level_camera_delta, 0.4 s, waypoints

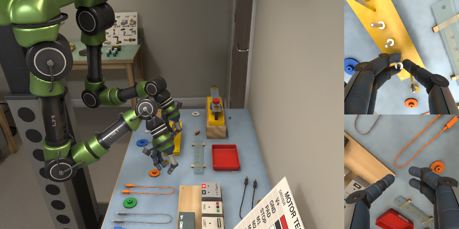R -63 735 849, 0 100 -1, -72 1 70, 24, tips 0 -21 146, 12 20 146, -12 20 146. L -40 772 1126, 1 100 7, 78 3 -63, 0, tips 0 9 145, 12 -10 147, -12 -7 146. Base. Camera 851, -3 51 86, 100 5 0

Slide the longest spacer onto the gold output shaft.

R500500500500500500501t500500500i500500500m500501500 L499511500500499500499t500497499i500505498m500501499 B500500500
